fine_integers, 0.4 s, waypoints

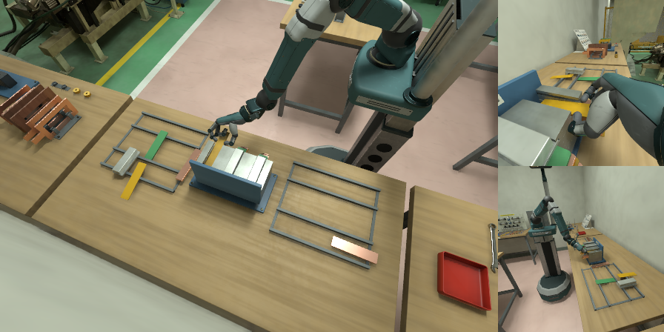R 524 485 101, 4 72 -69, 100 2 7, 15, tips 17 26 107, 17 66 108, 6 45 63. Base. Camera 217 923 842, 20 -46 -87, -92 -39 -1
52428,48518,10100,-17170,-18073,-8138,1457,1700,2588,10702,1748,6621,10819,609,4471,6293,0,0,0

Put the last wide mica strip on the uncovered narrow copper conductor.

52358,48461,9428,-17169,-18252,-8082,0,1742,2919,10513,1837,6054,10606,611,4478,6295,1,0,0
